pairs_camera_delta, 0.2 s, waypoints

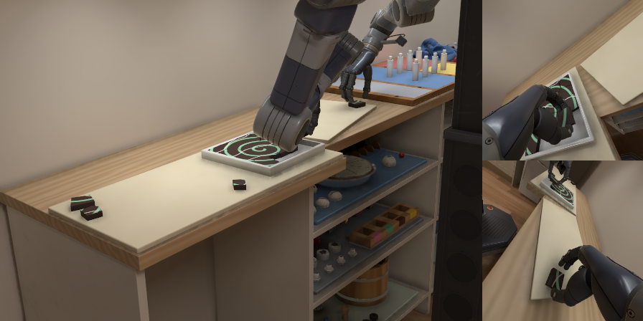R 353 -196 1958, 2 94 33, -83 20 -53, 48, tips 15 16 125, 23 78 126, 6 78 125, -10 40 66, -21 39 59. L 144 -80 1569, 1 94 33, 85 17 -51, 33, tips 15 -22 124, 23 -70 125, 7 -69 125, -10 -43 56, -22 -42 51. Base. Camera 532, -4 -94 -34

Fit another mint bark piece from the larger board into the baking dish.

R: position x=-1 y=+0 z=+0 rotation rx=+0.1 ry=-0.4 rz=+0.1 grip=+1 thumb thumb_x=+0 thumb_y=+0 thumb_z=+0 index index_x=+0 index_y=+1 index_z=+0 middle middle_x=+0 middle_y=+0 middle_z=+0 ring ring_x=+0 ring_y=+0 ring_z=+0 little little_x=-1 little_y=+0 little_z=+0 | L: position x=+6 y=+16 z=+14 rotation rx=+0.5 ry=+1.2 rz=+0.1 grip=-14 thumb thumb_x=+0 thumb_y=-8 thumb_z=-2 index index_x=+0 index_y=+3 index_z=-1 middle middle_x=+0 middle_y=+3 middle_z=-1 ring ring_x=+0 ring_y=+0 ring_z=+0 little little_x=+1 little_y=+1 little_z=+1 | base forward=+0 left=+0 turn_left=+0.0
